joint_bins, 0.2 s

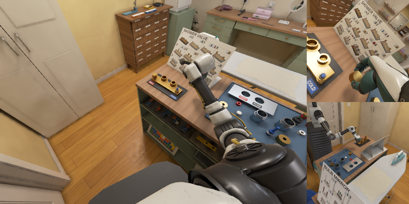R joints 19 38 95 11 -89 47, 486 -516 128, 0 0 -100, 66 -76 0, 28, tips 16 24 124, 24 67 125, 7 67 125, -10 43 56, -22 42 51. Torso joints 405. Base. Head -25 50. Camera 66 -38 642, 57 -27 -77, -42 -91 0

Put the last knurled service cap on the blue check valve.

128 128 128 128 128 128 34 128 128 128 128 128 128 128 128 128 128 128 128 128 128 128 128 128 129 134 128 128
